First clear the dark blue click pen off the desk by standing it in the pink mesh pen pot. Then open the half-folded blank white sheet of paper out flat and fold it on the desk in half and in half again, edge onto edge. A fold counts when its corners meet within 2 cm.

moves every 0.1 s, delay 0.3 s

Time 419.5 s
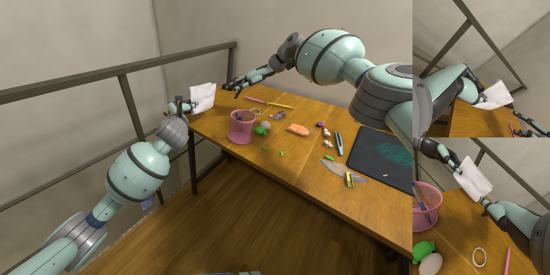C539 R547574404497600501409497542010t555604574i521606624m504653602r482645597e582530314 L491568386562514577578482440000t515463625i521449626m503449625r487452622e431603287

L500501499488499486500
L500502499488498486500
L500503499488498486500e511496505
L500503499488498486500
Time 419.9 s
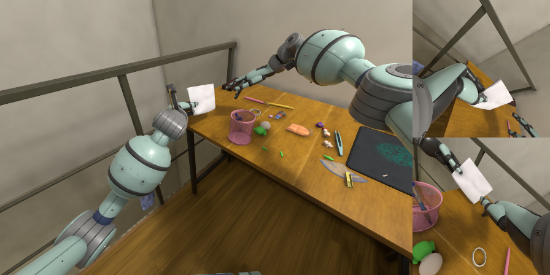C539 R547574404497600501409497542010t555604574i521606624m504653602r482645597e582530314 L491569385563514576573457447000t515463625i521449626m503449625r487452621e436603288

L500503499488498486500
L500504498488499486500
L500504498488499486500
L500504499488499486500
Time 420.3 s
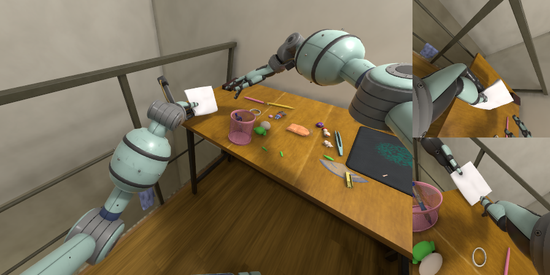C539 R547574404497600501409497542010t555604574i521606624m504653602r482645597e582530314 L491571386564515575563435458000t515463625i521449626m503449625r487452621e441603289

L501504499488499486500
L500506498488499486500e507496503
L500507497489499486500e499496504
L499508497489499486500e494496504
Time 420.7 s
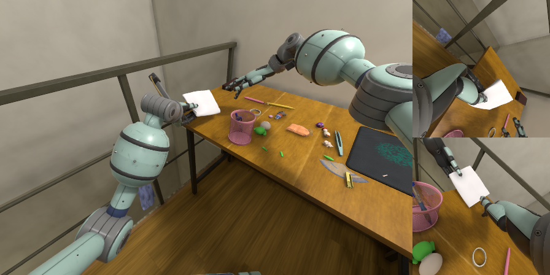C539 R547574404497600501409497542010t555604574i521606624m504653602r482645597e582530314 L491573386566514573548417472000t515463625i521449626m503449625r487452621e447602290

L499508497488499486500e498497503
L499508497488499486500e502498502
L500508496489500486500e499498502
L500508497489500487500e494498502
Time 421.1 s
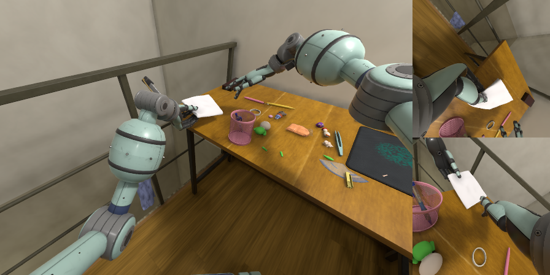C539 R547574404497600501409497542010t555604574i521606624m504653602r482645597e582530314 L491576385568513572530406488000t515463625i521449626m503449625r487452621e446602290

L499506498492500490500e495497503
L499504498495500494500
L500501498497500497500
hold
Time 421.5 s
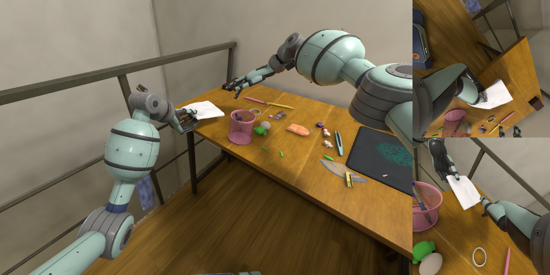C539 R547574404497600501409497542010t555604574i521606624m504653602r482645597e582530314 L491580384570511571512401504000t515463625i521449626m503449625r487452621e445602290

hold
hold
L500502497501499500500
L499504495
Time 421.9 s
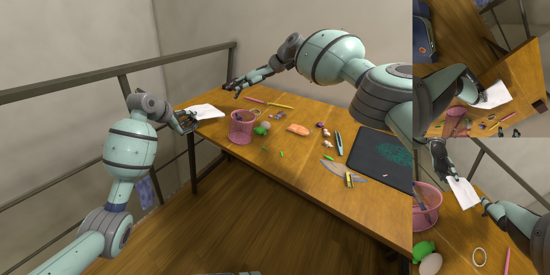C539 R547574404497600501409497542010t555604574i521606624m504653602r482645597e582530314 L491581384570511570508401508000t515463625i521449626m503449625r487452621e445602290

L499509492501498499500
L498511490501497499500
L499514490501497499500
L499513491500497500500
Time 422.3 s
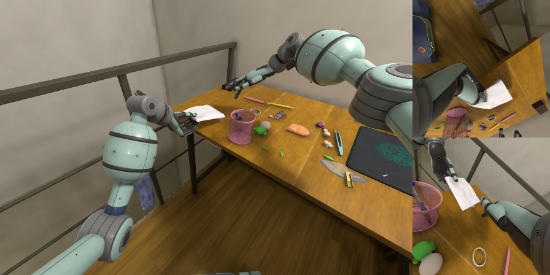C539 R547574404497600501409497542010t555604574i521606624m504653602r482645597e582530314 L490583382569510571507400507000t515463625i521449626m503449625r487452621e445604288

L500512493500498500500
L501510495
L502509496500499500500
L501508497
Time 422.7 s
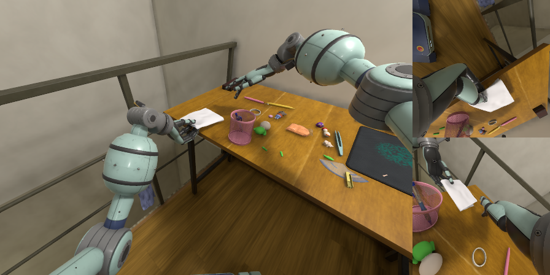C539 R547574404497600501409497542010t555604574i521606624m504653602r482645597e582530314 L490588379566509574506400507000t515463625i521449626m503449625r487452622e445609283

L501506497
L500504498
hold
L500500499
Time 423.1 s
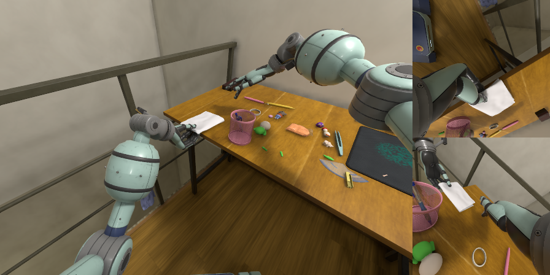C539 R547574404497600501409497542010t555604574i521606624m504653602r482645597e582530314 L490592379566509575506400507000t515463625i521449626m503449625r487452622e445611280

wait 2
Rm500489510r502491509
Rr503490510
Rm499489510r503490509
Rm499488509r501489508
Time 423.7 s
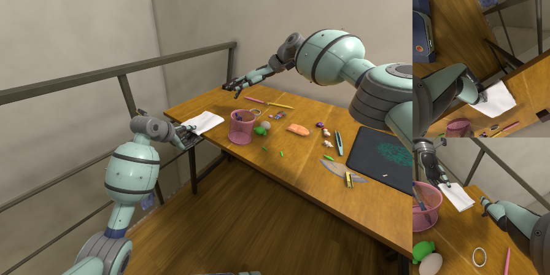C539 R547574404497600501409497542010t555604574i521606624m504653602r482644597e582530314 L490593378566509575506400507000t515463625i521449626m503449625r487452622e445611280

Rm498488508r498488508
Rm497487508r493488507
Rm499487507r495487507
Rm502487506r498487506
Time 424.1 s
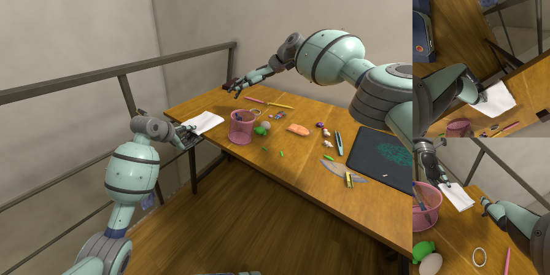C539 R547574404497600501409497542002t555604574i521606624m503637616r485630610e582530314 L490593378566509575506400507000t515463625i521449626m503449625r487452622e445611280

Rm503487505r501487505
Rm502486505r501487504
Rm501486504r501487504
Rm500486503r502487503
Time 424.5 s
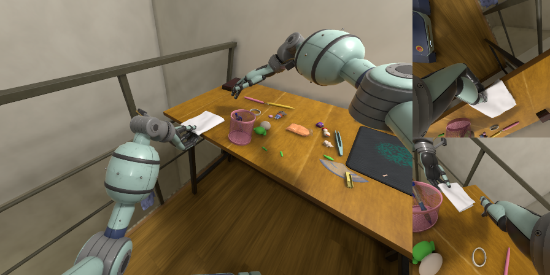C539 R547574404497600501409497542000t555604574i521606624m503620625r480614619e582530314 L490593378566509575506400507000t515463625i521449626m503449625r487452622e445611280

R499500493m500486502r502487502
R496502492501499501500m500486501r502487501
R492505491501497501500m500486501r502487501
R485510489501494502500m500486500r502487500
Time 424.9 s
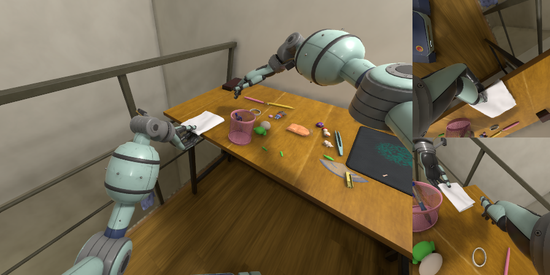C539 R547574404497600501409497542000t555604574i521606624m504603630r482597623e582530314 L490593378566509575506400507000t515463625i521449626m503449625r487452622e445611280

R478514488501491502500m500486499r502487499
R476516487501490502500m500486498r501487498
R477515487501491502500m500487498r501487498
R481514486501493502500m500487497r502488497
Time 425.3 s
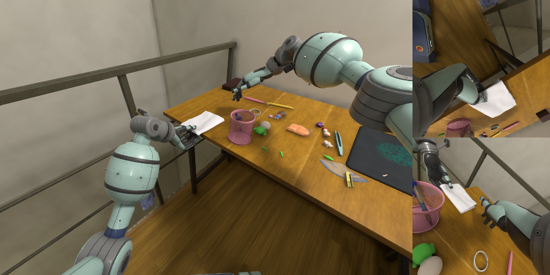C539 R542577403495600502407494536000t555604574i521606624m504585631r484580624e582533314 L490593378566509575506400507000t515463625i521449626m503449625r487452622e445611280

R484512486501494502500m501487496r502488496
R488511486501495502500m501487496r502488496
R490510487500496501500m500488495r501489495
R493508489500498501500m500488494r501489494
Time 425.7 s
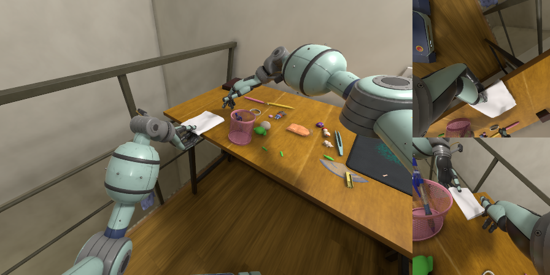C539 R533583399492600502404491525000t555604574i521606624m504568628r486564621e581536315 L490593378566509575506400507000t515463625i521449626m503449625r487452622e445611280

R494508491500498500500m500489494r501489494
R497507493500499500500m500489493r502490493
R498507494m500490493r502490493
R500506495m501490492r501491492
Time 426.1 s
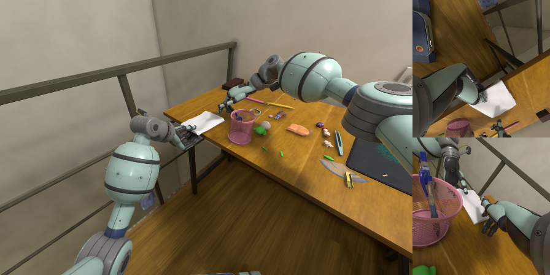C539 R529587396490599502403489520000t555604574i521606624m505552621r488550614e583538314 L490593378566509575506400507000t515463625i521449626m503449625r487452622e445611280

R500505496m500491492r501491492
R500505496m500491491r501492492
R500505496m500492491r501493491
R501504496m500492491r501493491
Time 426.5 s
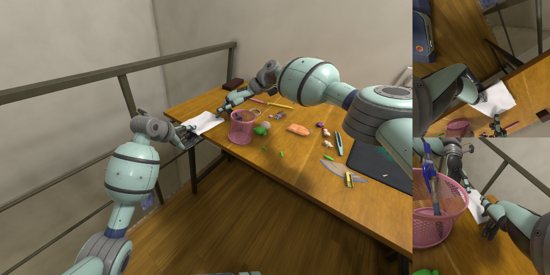C539 R528591395490599502402490519000t555604574i521606624m505539612r490537605e584540314 L490593378566509575506400507000t515463625i521449626m503449625r487452622e445611280

R501504496m500494491r501494491
R500503496m500496493r501494491 Lm501504499
R500503496m500498495r501496492
R500502497m500500496r500498493
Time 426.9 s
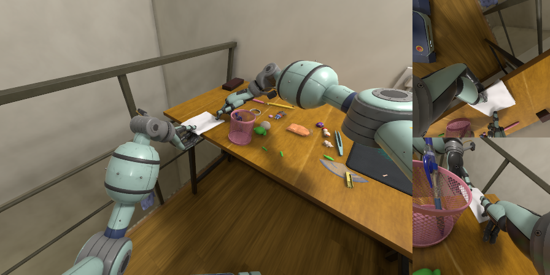C539 R528593395490599502402489519000t555604574i521606624m505528600r491528594e584541314 L490593378566509575506400507000t515463625i521449626m503449625r487452622e445611280

Rm500500496r500500495
R500500496m500500496r500500496
R500500496m500500496r500501496
Rm500501496r500501496
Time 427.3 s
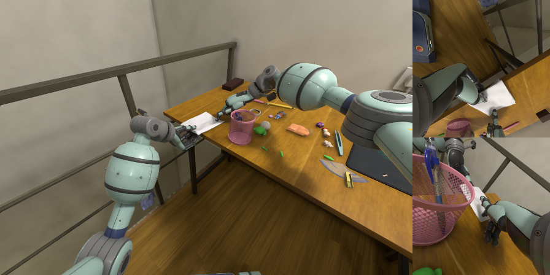C539 R528594395490599502402489519000t555604574i521606624m505526593r492523584e584542314 L490593378566509575506400507000t515463626i521449626m504449625r487452621e445611280

Rm500501496r500501496
Rm500501496r500501496
Rm500501496r500501496
Rm500501496r500501497
Rm500501496r500502497 Lt501490496i500504498m500498499r500496501
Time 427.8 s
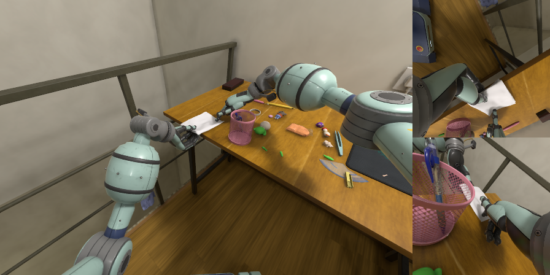C539 R528594395489599502402489519000t555604574i521606624m505527585r492525576e584542314 L490593378566509575506400507000t515463626i521449626m504449625r487452621e445611280

Rm500501496r500502497 Lt500502498i500492500m500489500r499486501
Rm500501496r500502497 Lt500511499i500486500m500487500r500483500
Rm500502497r500502497 Lt499513500i500484500m500487500
Rm500502497r499502497 Lm500491500r501492499
Rm500502497r499502497 Lt500504500i500495499r500495500
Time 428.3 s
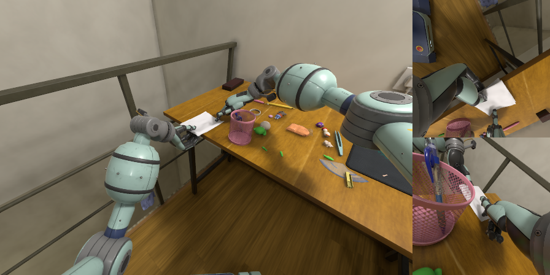C539 R528594395489599502402489519000t555604574i521607624m505528579r492527571e584542314 L490593378566509575506400507008t515464624i521443626m504441625r487441622e445611280

Rm500502497r499502497
Rm500502497r500502497
Rm500502497r500502497
Rm500502497r500502497
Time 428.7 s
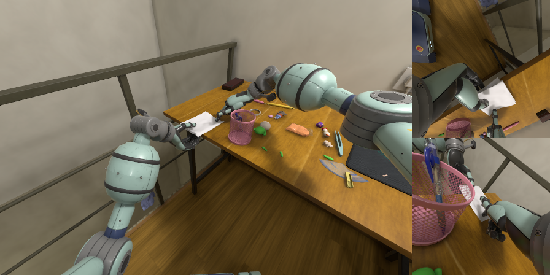C539 R528594395489599502402489519000t555604574i521607624m505531574r491530567e584542314 L490593378566509575506400507028t515474624i521432625m504432625r487432622e445611280

Rm500502497r500502497
Rm500502497r500502497
Rm500502497r500502497
Rm500502497r500503498
Rm500502497r499503498
Rm500503497r499503498
hold
Rm500503498
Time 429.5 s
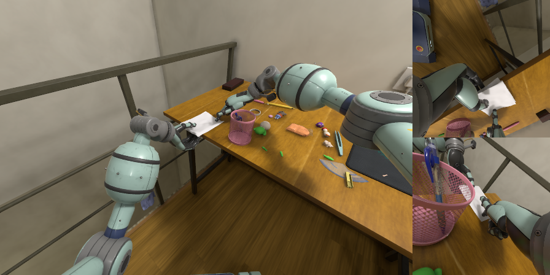C539 R528594395489599502402489519000t555604574i521607624m505536567r491536560e584542314 L490593378566509575506400507028t515474624i521432625m504432625r487432622e445611280

L499499498
L498499497
L495499495
L492499493
L490499492
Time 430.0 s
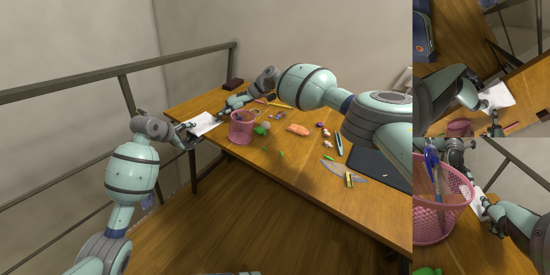C539 R528594395489599502402489519000t555604574i521607624m505540564r490538559e584542314 L490593378566509575506400507028t515474624i521432625m504432625r487432622e445611280

L490499492
L490499492
L490499492e491501498
L492499493e492500499
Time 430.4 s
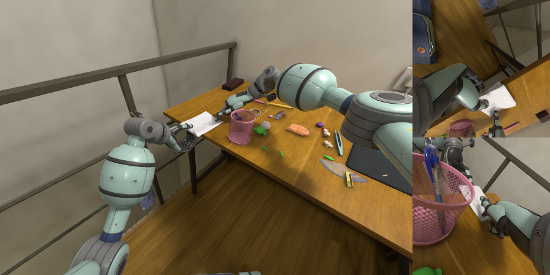C539 R528594395489599502402489519000t555604574i521607624m505540564r490538559e584542314 L486593375566509575506400507028t515474624i521432625m504432625r487432622e443613278

L495499495
hold
hold
hold
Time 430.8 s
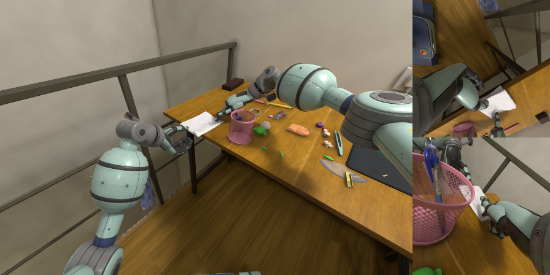C539 R528595395489599502402489519000t555604574i521607624m505540564r490538559e584542314 L483593373566509575506400507028t515474624i521432625m504432625r487432622e440614276

L497500501502499499500t500497500i500502500m500503500r500504500
L494502503504499497500t500495500i500503500m500504500r500505500
L490505506506500494500m500504500r500505500
L488507508508501493500t500496500i500503500m500505500r500504500
L489507509508500494500t500497500i500503500
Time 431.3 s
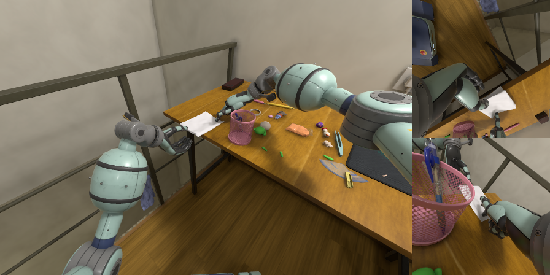C539 R528595395489599502402489519000t555604574i521607624m505540564r490538559e584542314 L482593373565507575505400505025t515473624i521433625m504433625r487434622e440615275

L492505508507500495500i500503500m500503500
L496503507505500496500i500503500
L498502506504500497500t500498499i499500500
L500502505503500497500t500493498i500502499m500502499
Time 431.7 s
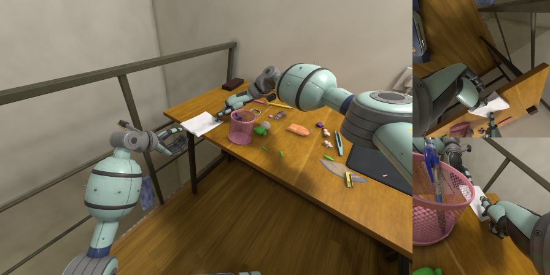C539 R528595395489599502402489519000t555604574i521607624m505540564r490538559e584542314 L478595377566494575496400495016t515468624i521436625m504439625r487438622e439617270

L500502504503499497500t499500500i500501500m500500501
L500501503t500499500m500501500
L500501502501500499500t500496499i500503500m500501500
L500500501t500502501i500499501m500499500
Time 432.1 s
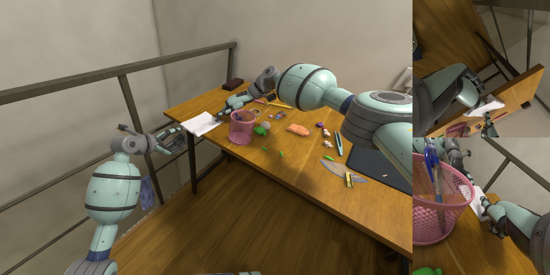C539 R528595395489599502402489519000t555604574i521607624m505540564r490538559e584542314 L477596380565487575491401490010t515464623i521439624m504440625r487439622e439618269

Li500500501m500499500
hold
hold
L501499500
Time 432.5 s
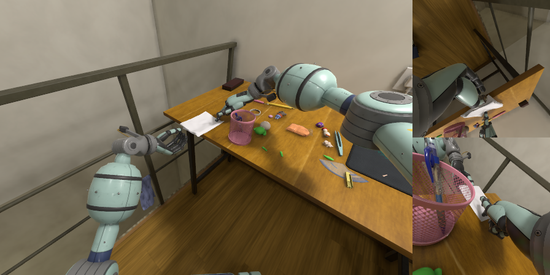C539 R528595395489599502402489519000t555604574i521607624m505540564r490538559e584542314 L477597381565485575490401489009t515464624i521439625m504440625r487439622e440618269

L502499501
L505498502499500501500
L506498503498500502500
L507498504498500502500
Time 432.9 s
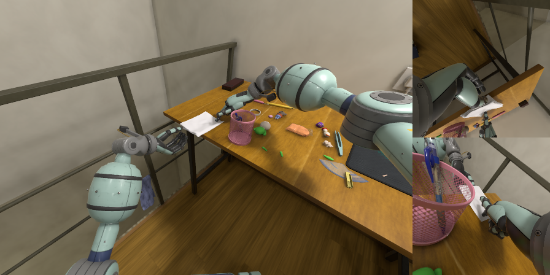C539 R528595395489599502402489519000t555604574i521607624m505540564r490538559e584542314 L477597382565485575490401489012t515467624i521439626m504439625r487439622e440618270

L507499504498500502500
L508498504498500502500
L507498504
L505499503499500501500
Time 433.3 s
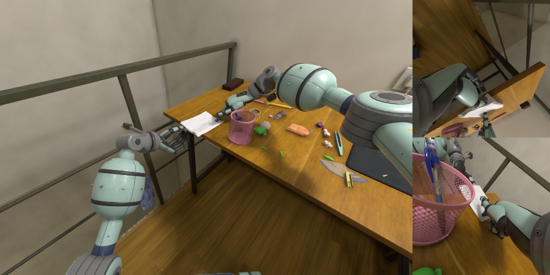C539 R528595395489599502402489519000t555604574i521607624m505540564r490538559e584542314 L480597383565489575493401491012t515467624i521439626m504439625r487439622e441616272

L504499501499500501500
L502498500
hold
hold
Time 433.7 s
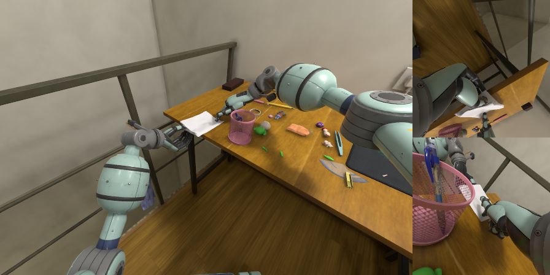C539 R528595395489599502402489519000t555604574i521607624m505540564r490538559e584542314 L482596385565491575494400493012t515467624i521439626m504439625r487439622e443615275

hold
Lt500497500i500504500m500502500r500503500
Lt500494500i500506500m500505500r500505500
Li500507499r500505500
Lt500494500i500507499m500505500r500506500
Lt500494499i500506499m500505500r500506500
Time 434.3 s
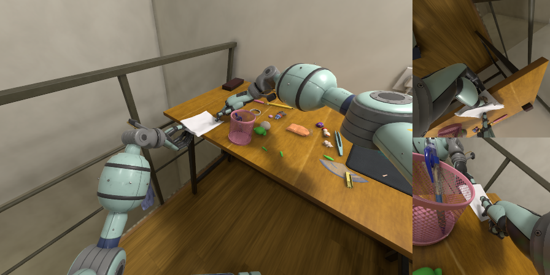C539 R528595395489599502402489519000t555604574i521607624m505540564r490538559e584542314 L483596385565491575494400493010t515466625i521441626m504440625r487440622e443615275

Lt500494500i500505500m500505500r500506500
Lt500493499i500505499m500505500r500506500
Lt500497499i500506499m500506500r500505500
Lt500494498i500504499m500502499
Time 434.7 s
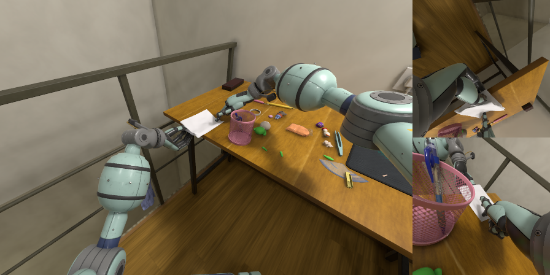C539 R528595395489599502402489519000t555604574i521607624m505540564r490538559e584542314 L482596385565491575494400493000t515461625i521448626m504447625r487447622e443615275

Lt501486495i499508497m500503497
Lt502478493i498510496m501504497
Lt502476491i498512495m501506497
hold
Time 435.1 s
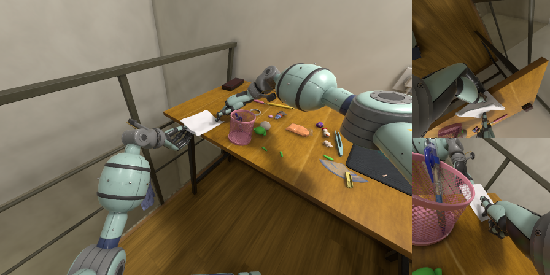C539 R528595395489599502402489519000t555604574i521607624m505540564r490538559e584542314 L482596385565491575494400493000t515463626i522450626m504449626r487453622e443615275

hold
L500499499
L500498499
hold
hold
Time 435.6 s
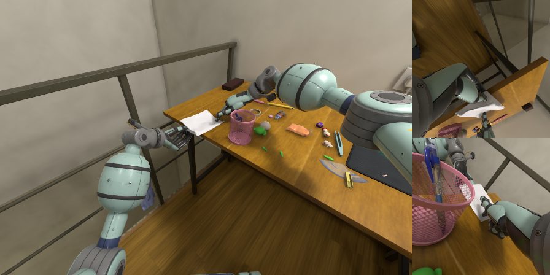C539 R528595395489599502402489519000t555604574i521607624m505540564r490538559e584542314 L482596385565491575494400493000t515461625i520448626m504449626r487453622e443615275

L500498499
hold
hold
hold
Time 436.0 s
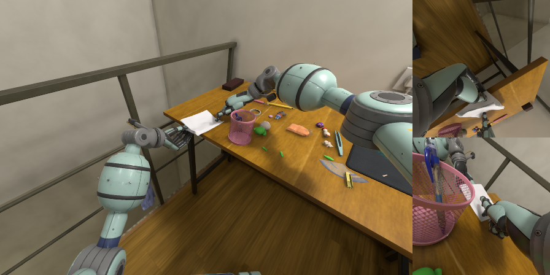C539 R528595395489599502402489519000t555604574i521607624m505540564r490538559e584542314 L482596385565491575494400493000t515461625i520448626m504449626r487453622e443615275

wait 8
R500500496
R501501496
hold
R502501496
R502501496
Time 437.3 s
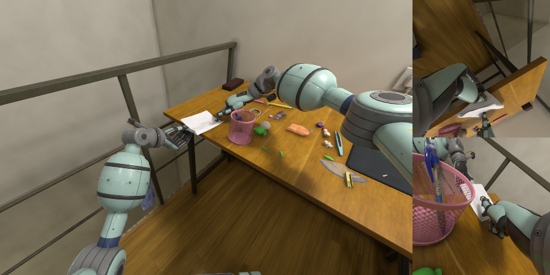C539 R528595395489599502402489519000t555604574i521607624m505540564r490538559e584542314 L482596385565491575494400493000t515461625i520448626m504449626r487453622e443615275

R503501495
R504500495
R504500495500499499500
R504500496
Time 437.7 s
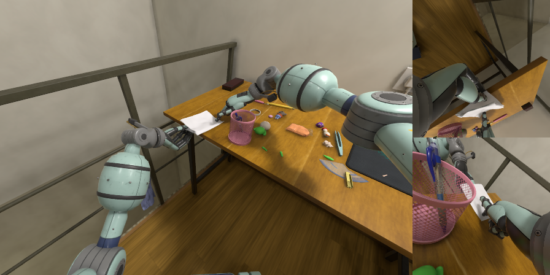C539 R529595395489599502402489519000t555604574i521609623m505540564r490538559e585542314 L482596385565491575494400493000t515461625i520448626m504449626r487453622e443615275

R503500496
R503500495
R503500495
R504500495
